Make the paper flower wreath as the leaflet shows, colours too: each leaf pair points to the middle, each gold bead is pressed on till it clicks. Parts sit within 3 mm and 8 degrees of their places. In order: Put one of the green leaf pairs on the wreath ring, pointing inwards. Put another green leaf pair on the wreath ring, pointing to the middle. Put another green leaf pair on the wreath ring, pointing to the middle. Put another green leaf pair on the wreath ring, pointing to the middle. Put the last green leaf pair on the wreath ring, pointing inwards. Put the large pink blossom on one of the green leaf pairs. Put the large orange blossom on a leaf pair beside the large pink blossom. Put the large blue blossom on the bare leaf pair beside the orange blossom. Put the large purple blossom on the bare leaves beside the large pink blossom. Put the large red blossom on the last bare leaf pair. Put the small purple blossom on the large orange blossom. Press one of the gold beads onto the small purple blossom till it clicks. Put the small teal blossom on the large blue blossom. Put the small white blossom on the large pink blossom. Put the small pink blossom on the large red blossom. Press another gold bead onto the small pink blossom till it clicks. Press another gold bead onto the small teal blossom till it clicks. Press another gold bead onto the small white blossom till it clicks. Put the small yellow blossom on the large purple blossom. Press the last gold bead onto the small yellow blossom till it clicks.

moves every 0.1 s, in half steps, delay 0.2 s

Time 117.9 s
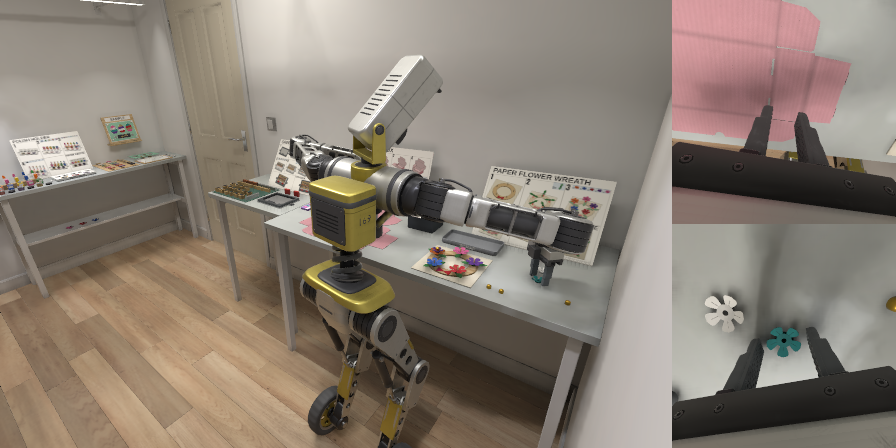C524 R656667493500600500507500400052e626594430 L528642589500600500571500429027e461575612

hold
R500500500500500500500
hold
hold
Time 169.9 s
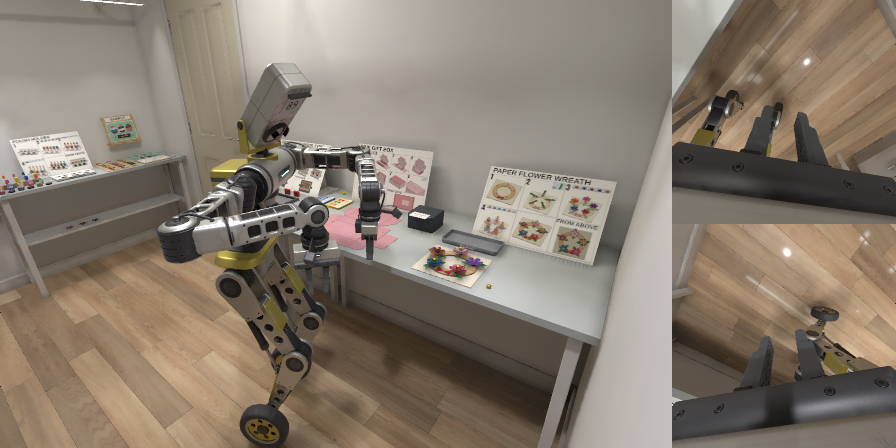C524 R483633442500600500401500485027e413582418 L521642501500600500486500401027e517580571

R498500498 L498500498
hold
hold
hold
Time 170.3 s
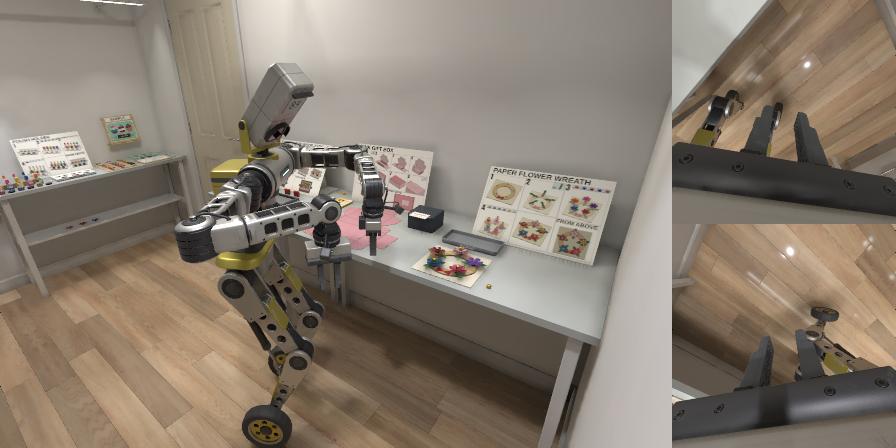C524 R488633445500600500402500480027e422581418 L523642506500600500491500400027e516580578

hold
L500500524500498500525
L500500550500496500500
L502500576500494498500
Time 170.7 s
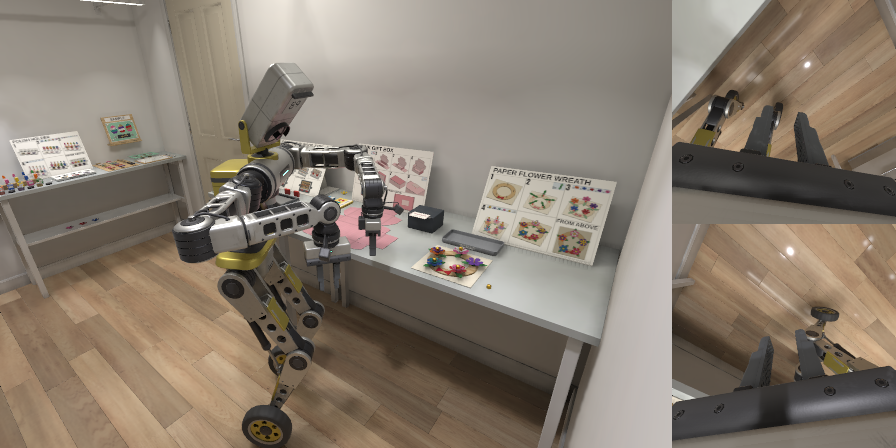C524 R488633445500600500402500480027e421581418 L523642506500600500491500400027e516580577

L502500592500492498500
L501500604500490498500e511486605
L501500608500490500500
L501500610502492500500
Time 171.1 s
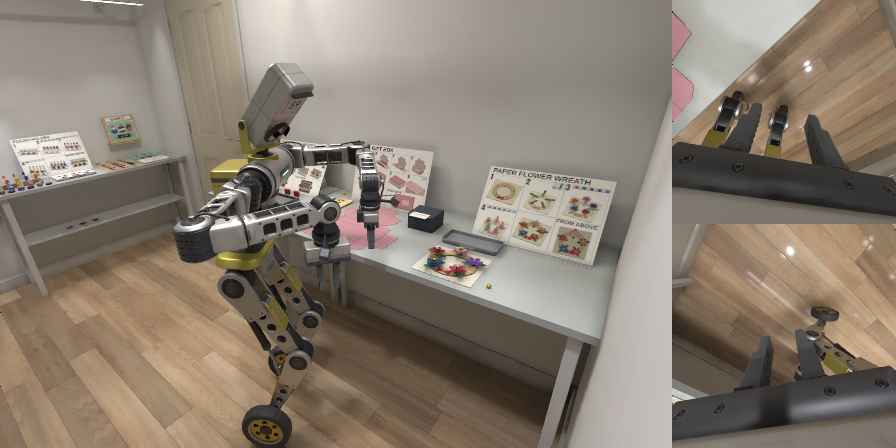C524 R488633445500600500402500480027e421581418 L523642524501600499497499400052e519580593

L499500612502492500500
L501500612502492498500
L501500610502492498500
L501500610502490500500e460496602
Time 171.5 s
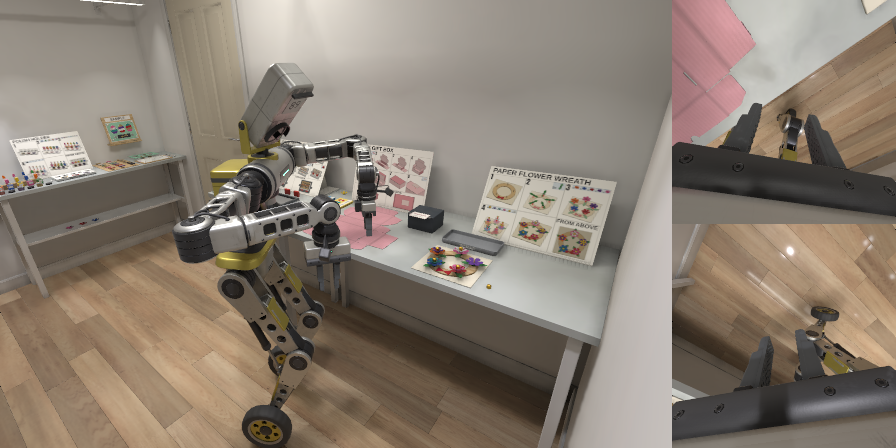C524 R488633445500600500402500480027e421581418 L523642548502600499503499400052e518578617

L501500610500490500500e450492599
L501500610500492500500
L501500610502492498500
L499500610502492498500
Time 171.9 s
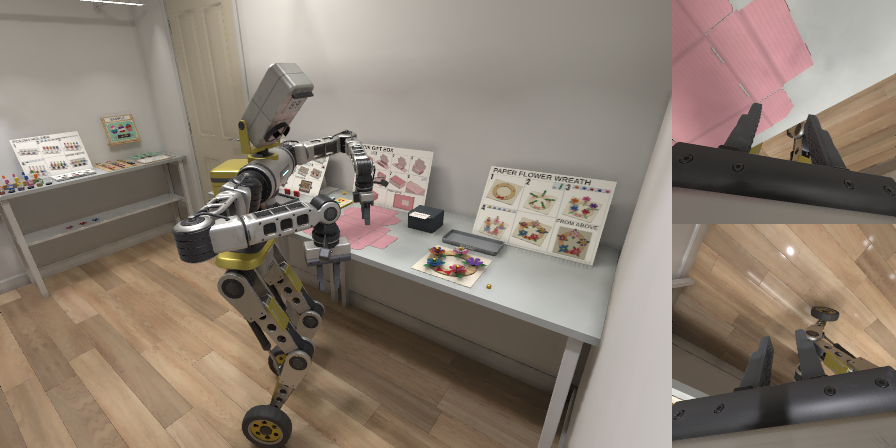C524 R488633445500600500402500480027e421581418 L523642572504600499510499401052e509577640

L499500610502492500500
L495500609502490500500
L491500607502490498500
L483500608502492498500
